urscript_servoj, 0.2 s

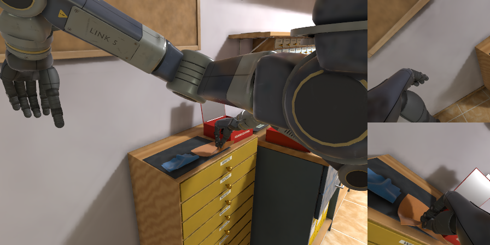R joints 42 11 -60 112 -14 -68 27, 515 -158 46, 30 -3 -95, 95 -10 30, 0, tips 14 40 126, 25 48 125, 7 51 127, -10 42 57, -22 41 52. L joints -12 90 60 86 -51 -105 -59, 540 370 285, 0 0 -100, -100 0 0, 96, tips 15 12 123, 21 -106 124, 4 -106 125, -13 -107 122, -28 -104 102. Torso joints 597. Camera 52 466 404, 68 -65 -33, -70 -71 -4
servoj([0.7361, 0.1919, -1.0397, 1.9554, -0.2365, -1.1860, 0.4642]) # right
rq_move(255) # right
set_thumb([0.014, 0.040, 0.126]) # right
set_index([0.025, 0.048, 0.125]) # right
set_middle([0.007, 0.051, 0.127]) # right
set_ring([-0.010, 0.042, 0.057]) # right
set_little([-0.022, 0.041, 0.052]) # right
servoj([-0.2112, 1.5757, 1.0471, 1.5027, -0.8982, -1.8240, -1.0331]) # left
rq_move(0) # left
set_thumb([0.015, 0.012, 0.123]) # left
set_index([0.021, -0.106, 0.124]) # left
set_middle([0.004, -0.106, 0.125]) # left
set_ring([-0.013, -0.107, 0.122]) # left
set_little([-0.028, -0.104, 0.102]) # left
set_torso([0.597])

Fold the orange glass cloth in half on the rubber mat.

servoj([0.6083, 0.4499, -0.9617, 1.8642, -0.0158, -1.4143, 0.5441]) # right
set_thumb([0.015, 0.054, 0.122]) # right
set_index([0.023, 0.043, 0.124]) # right
set_middle([0.005, 0.044, 0.124]) # right
set_little([-0.021, 0.041, 0.052]) # right
servoj([-0.2111, 1.5750, 1.0475, 1.5044, -0.8980, -1.8246, -1.0346]) # left
